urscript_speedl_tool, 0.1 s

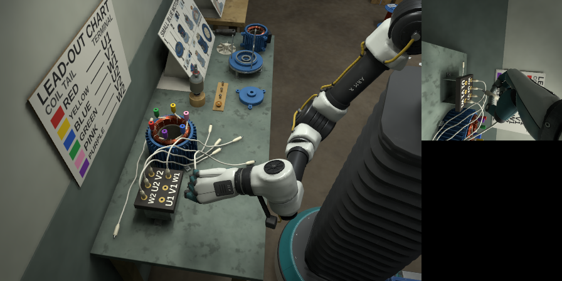R -39 687 433, -47 61 64, -85 -14 -50, 0, tips 17 35 106, 19 55 109, 6 45 62, -10 43 56, -22 42 51. Base. Camera 911, 0 77 64, 100 0 0

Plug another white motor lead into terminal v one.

speedl(in_tool([-0.021, 0.052, 0.152, -0.12, -0.56, -0.22]), a=5)
rq_move(255)
set_thumb([0.000, 0.000, 0.000])
set_index([0.000, 0.000, 0.000])
set_middle([0.000, 0.000, 0.000])
set_ring([0.000, 0.000, 0.000])
set_little([0.000, 0.000, 0.000])
set_base([0.000, 0.000, 0.00])
